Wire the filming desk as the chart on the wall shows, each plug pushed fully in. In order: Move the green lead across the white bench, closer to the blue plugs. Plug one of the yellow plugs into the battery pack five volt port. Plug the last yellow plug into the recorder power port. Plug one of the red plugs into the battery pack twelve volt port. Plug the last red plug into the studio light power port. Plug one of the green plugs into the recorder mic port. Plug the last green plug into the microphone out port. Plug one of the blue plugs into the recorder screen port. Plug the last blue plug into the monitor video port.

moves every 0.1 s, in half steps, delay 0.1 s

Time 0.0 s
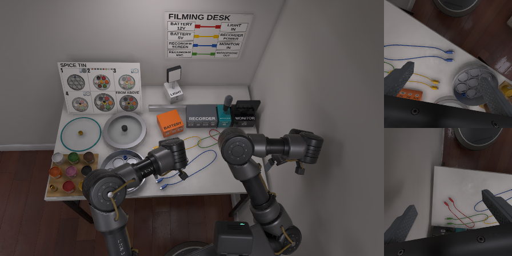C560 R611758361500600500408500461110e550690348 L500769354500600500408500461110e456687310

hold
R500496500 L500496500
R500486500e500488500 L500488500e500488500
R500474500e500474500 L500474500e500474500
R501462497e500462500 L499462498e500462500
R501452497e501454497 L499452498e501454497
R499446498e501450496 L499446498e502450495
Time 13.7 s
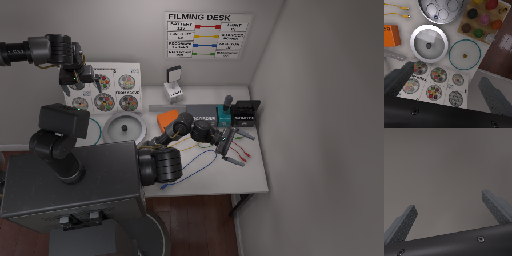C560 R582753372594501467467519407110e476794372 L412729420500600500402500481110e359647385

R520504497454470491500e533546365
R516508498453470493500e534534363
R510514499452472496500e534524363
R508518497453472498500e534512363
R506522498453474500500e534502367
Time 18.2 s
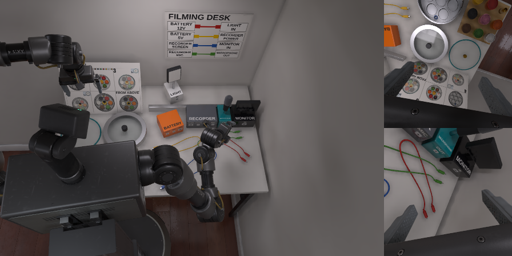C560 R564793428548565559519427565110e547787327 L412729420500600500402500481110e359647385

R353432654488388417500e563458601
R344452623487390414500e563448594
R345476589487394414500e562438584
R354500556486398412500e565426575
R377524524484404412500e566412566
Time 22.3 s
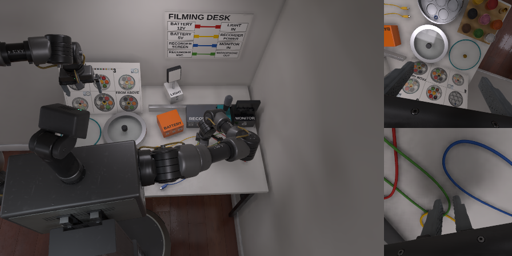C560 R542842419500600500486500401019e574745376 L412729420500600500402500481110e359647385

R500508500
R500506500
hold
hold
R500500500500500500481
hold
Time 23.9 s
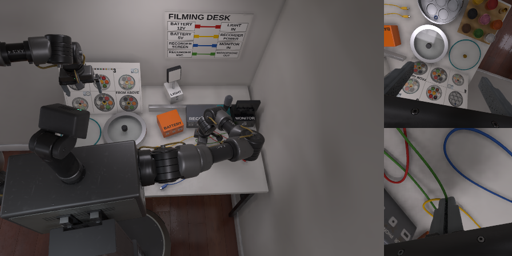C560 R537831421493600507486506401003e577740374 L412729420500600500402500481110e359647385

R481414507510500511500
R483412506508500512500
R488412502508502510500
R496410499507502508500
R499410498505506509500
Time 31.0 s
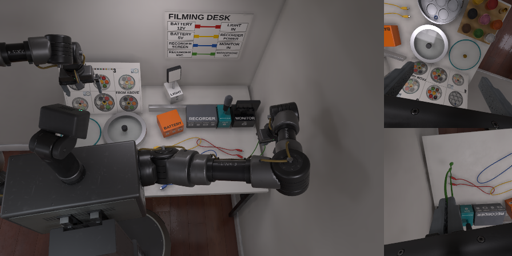C560 R599759386501599513402504479002e582672320 L412729420500600500402500481110e359647385

hold
hold
hold
hold
hold
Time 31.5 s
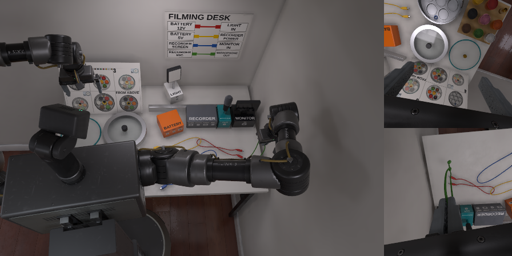C560 R599759386501599513402504478002e582672320 L412729420500600500402500481110e359647385

hold
hold
hold
hold
hold
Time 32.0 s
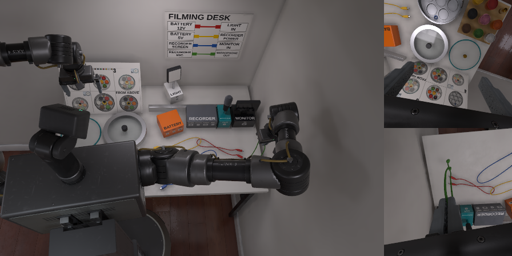C560 R599759386501599513402504478002e582672320 L412729420500600500402500481110e359647385

hold
hold
hold
hold
R497518499
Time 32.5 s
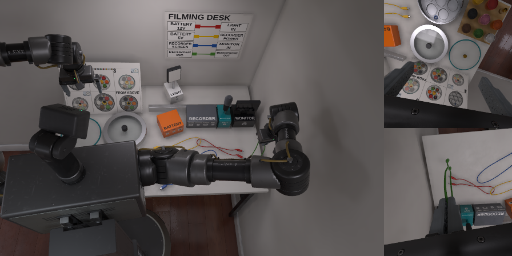C560 R599759386501599513402504478002e582672320 L412729420500600500402500481110e359647385

R492540496
R485562495497498499500
R480576490496498499500
R473582488496498499500
R466582489496498501500
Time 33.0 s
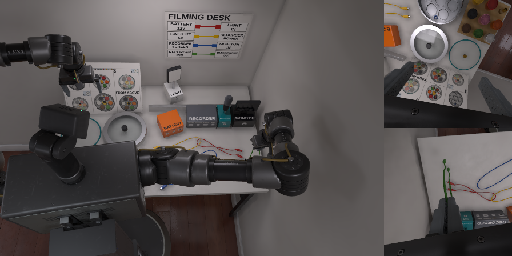C560 R596773385501599511403504477002e584677322 L412729420500600500402500481110e359647385

R457576487496498501500
R447572487496498499500
R440566485
R433564485496498501500
R431562486496498501500
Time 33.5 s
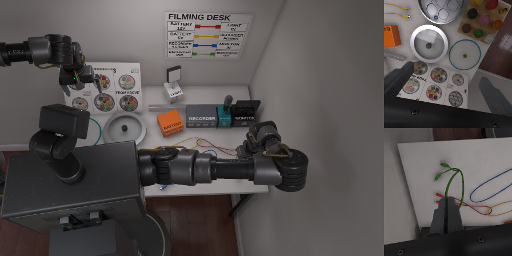C560 R583792381501600508403503476002e587685327 L412729420500600500402500481110e359647385

R433560485496498499500
R431562486
R433564483496498501500
R435564483496498501500
R433564483496498501500
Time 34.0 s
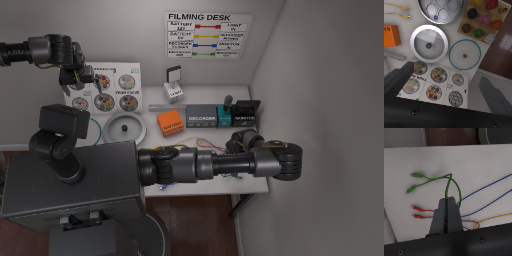C560 R564811377501600504404502474002e590696341 L412729420500600500402500481110e359647385

R431562486496498499500
R429562485496498499500
R431564484496498501500
R432566482
R437564484498500501500
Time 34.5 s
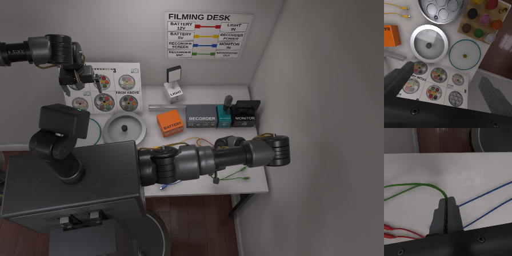C560 R546828373500600500404500472002e589713357 L412729420500600500402500481110e359647385

R443562484
R453558487
R463552490
R475542494e482540528
R483532495500500500514e485528522
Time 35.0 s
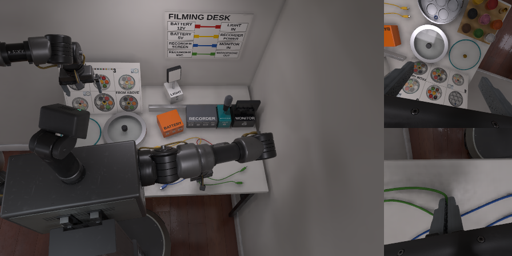C560 R535841370500600500404500472002e584727366 L412729420500600500402500481110e359647385

R491516499
hold
hold
R500498500
R500490500
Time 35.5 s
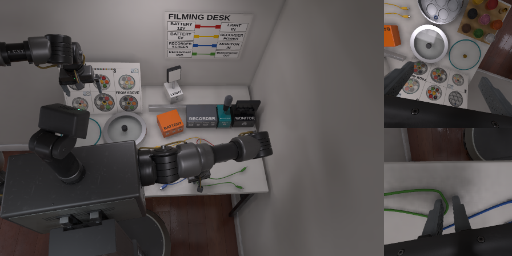C560 R534844370500600500404500472016e582731369 L412729420500600500402500481110e359647385

R500482500
R500470500
R502462499
R500466500
R500476500
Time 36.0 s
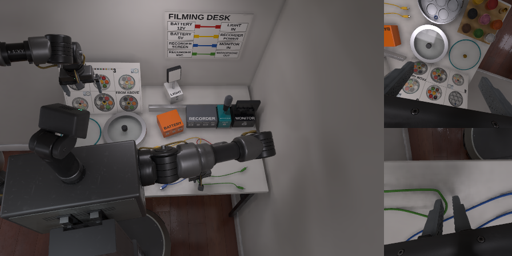C560 R534837370500600500404500472016e584726367 L412729420500600500402500481110e359647385

R500488500
hold
hold
hold
hold
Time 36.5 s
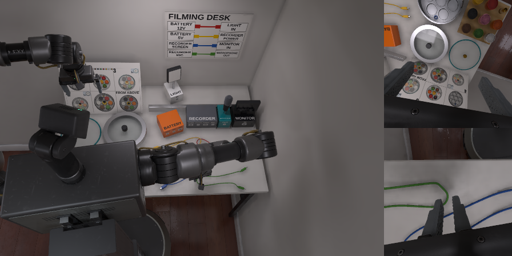C560 R534835370500600500404500472016e584725367 L412729420500600500402500481110e359647385

hold
hold
hold
hold
hold
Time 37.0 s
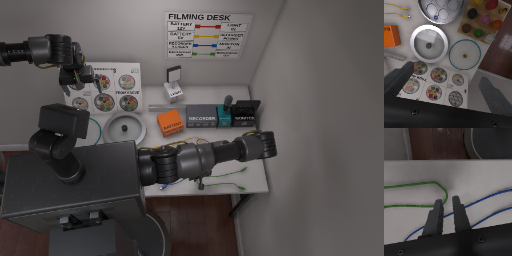C560 R534835370500600500404500472016e584725367 L412729420500600500402500481110e359647385

hold
hold
hold
hold
hold
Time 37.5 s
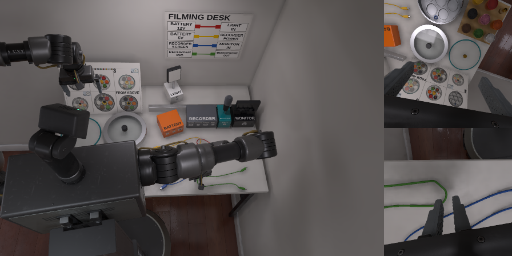C560 R534835370500600500404500472016e584725367 L412729420500600500402500481110e359647385

hold
hold
hold
hold
hold
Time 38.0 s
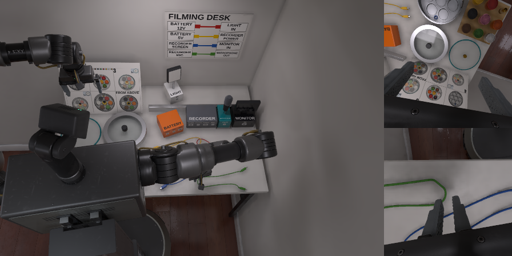C560 R534835370500600500404500472016e584725367 L412729420500600500402500481110e359647385

hold
hold
hold
hold
hold
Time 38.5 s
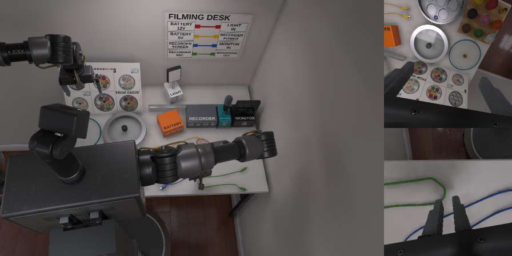C560 R534835370500600500404500472016e584725367 L412729420500600500402500481110e359647385

hold
hold
hold
hold
hold
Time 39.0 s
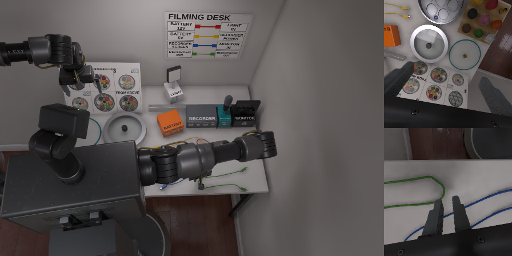C560 R534835370500600500404500472016e584725367 L412729420500600500402500481110e359647385

hold
hold
hold
hold
hold
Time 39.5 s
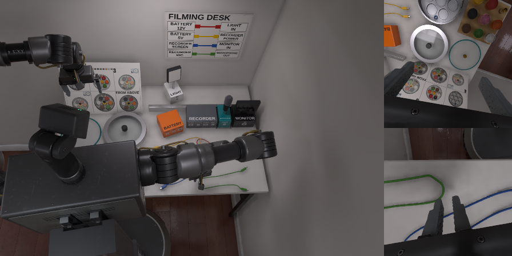C560 R534835370500600500404500472016e584725367 L412729420500600500402500481110e359647385

hold
hold
hold
hold
hold
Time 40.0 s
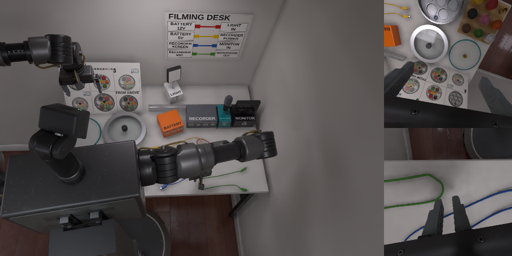C560 R534835370500600500404500472016e584725367 L412729420500600500402500481110e359647385

hold
hold
hold
hold
hold
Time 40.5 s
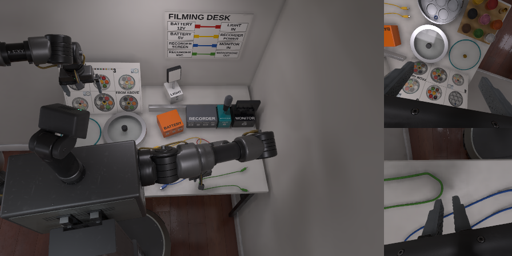C560 R534835370500600500404500472016e584725367 L412729420500600500402500481110e359647385

hold
hold
hold
hold
hold
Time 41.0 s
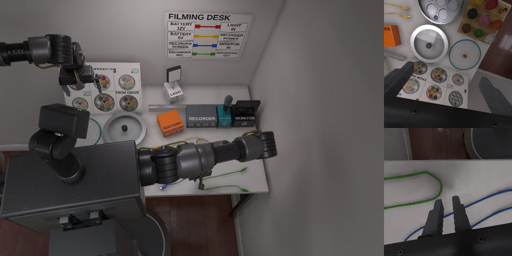C560 R534835370500600500404500472016e584725367 L412729420500600500402500481110e359647385

hold
hold
hold
hold
hold
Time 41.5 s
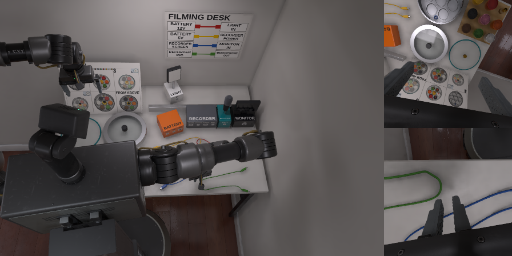C560 R534835370500600500404500472016e584725367 L412729420500600500402500481110e359647385

hold
hold
hold
hold
hold
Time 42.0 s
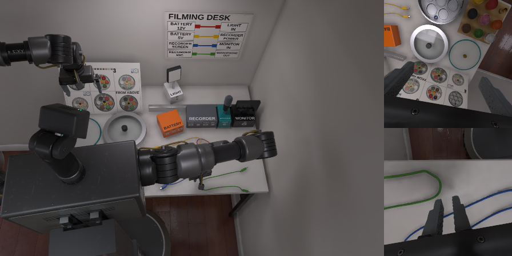C560 R534835370500600500404500472016e584725367 L412729420500600500402500481110e359647385

hold
hold
hold
hold
R498486505501488504500
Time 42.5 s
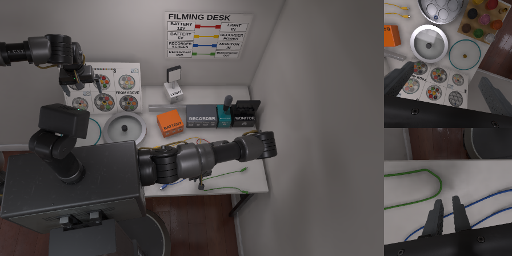C560 R534835370500600500404500472016e584725367 L412729420500600500402500481110e359647385

R495470510503476508506
R490460525503462509500
R479460537504450511500
R467468550503442509500
R456478556506440506500
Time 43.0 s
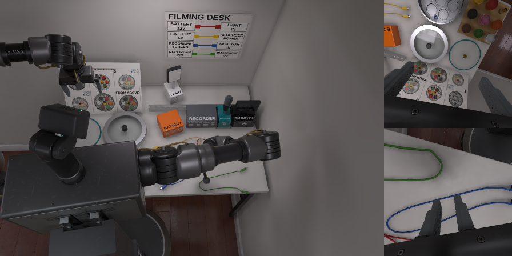C560 R531827376493600502417495445022e586720364 L412729419500600500402500481110e359647385

R444486564510436505500
R437492562511438502500
R426498562515440501500
R420502556519440500500e456540573
R416502551523442500500
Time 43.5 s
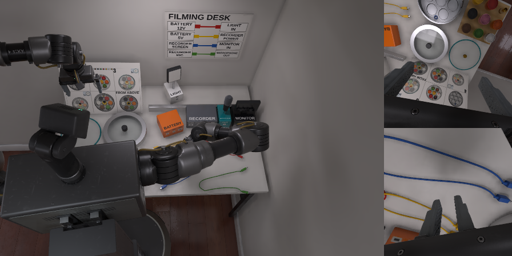C560 R515825392487599506460501409022e580727377 L412729420500600500402500481110e359647385

R414502545526442501500
R415506536530446502500
R420512530533448503500
R426518520534448507500
R437524514535452509500
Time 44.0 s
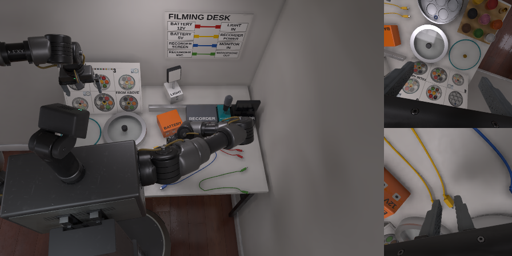C560 R491828402477594525513528405022e569741388 L411729420500600500402500481110e359647385

R455528505533460510500
R471528502529468511500
R485526501522476509500
R494520502517484507500
R498510501
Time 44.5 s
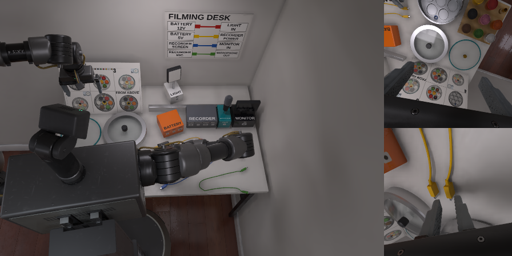C560 R483834403463586536534549420022e571749378 L412729419500600500402500481110e359647385

R500504500
R500500500503500501500
R500500500
hold
R500502500
